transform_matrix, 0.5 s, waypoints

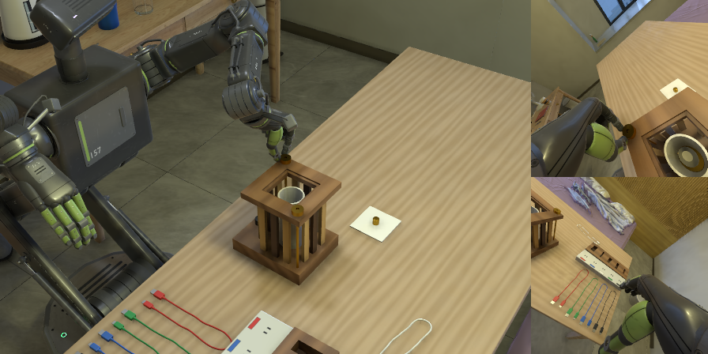R 367 -327 307, 0 0 -100, 100 0 0, 96, tips 15 -12 123, 21 106 124, 4 106 125, -13 107 122, -28 104 102. L 495 149 211, -1 0 -100, 0 -100 0, 2, tips 14 -35 123, 16 -60 124, 7 -45 63, -10 -43 56, -22 -42 50. Base. Camera 1195 -808 1128, -47 61 -64, 80 59 -3
right matrix: 0.002 1.000 0.000 0.367 1.000 -0.002 0.002 -0.327 0.002 0.000 -1.000 0.307; gripper: 0.096; thumb: 0.015 -0.012 0.123; index: 0.021 0.106 0.124; middle: 0.004 0.106 0.125; ring: -0.013 0.107 0.122; little: -0.028 0.104 0.102
left matrix: 1.000 0.000 -0.006 0.495 0.000 -1.000 0.004 0.149 -0.006 -0.004 -1.000 0.211; gripper: 0.002; thumb: 0.014 -0.035 0.123; index: 0.016 -0.060 0.124; middle: 0.007 -0.045 0.063; ring: -0.010 -0.043 0.056; little: -0.022 -0.042 0.050
base: 0.000 0.000 0.000

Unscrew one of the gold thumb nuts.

right matrix: 0.001 1.000 -0.001 0.368 1.000 -0.001 0.002 -0.327 0.002 -0.001 -1.000 0.306
left matrix: 0.965 0.264 -0.002 0.495 0.264 -0.965 -0.006 0.148 -0.003 0.005 -1.000 0.212; gripper: 0.000; thumb: 0.015 -0.041 0.122; index: 0.016 -0.055 0.123
